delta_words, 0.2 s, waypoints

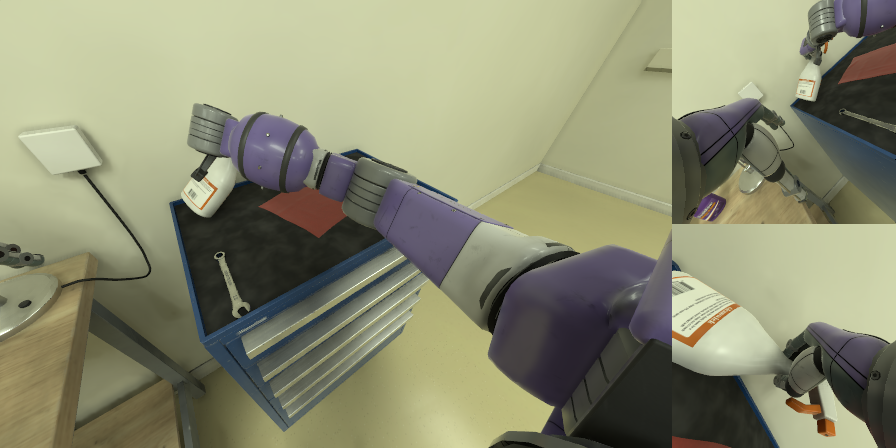R -244 234 570, 22 71 67, -70 -36 61, 5, tips 17 36 123, 24 58 124, 9 54 123, -10 44 55. L -349 214 118, -7 97 25, 28 26 -92, 96, tips 15 13 123, 24 -104 125, 7 -106 125, -10 -40 66. Camera 371, 0 65 76, 100 0 0

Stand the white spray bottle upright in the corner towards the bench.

R left 6 up 16 near 7 tipaway 5 ccw 3 tipright 3 close 5t500532485i496483493m497487492r500500500 L right 0t500499500i500498499m500500500r500500500
